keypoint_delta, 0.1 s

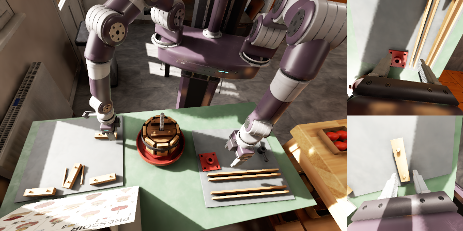R -229 723 419, 0 100 0, -7 0 100, 42. L 295 629 287, 0 100 0, 12 0 -99, 70. Base. Camera 760, 7 80 60, 100 -9 0

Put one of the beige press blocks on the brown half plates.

R500508499499500499499500499 L500500500500500500500500500 B500500500
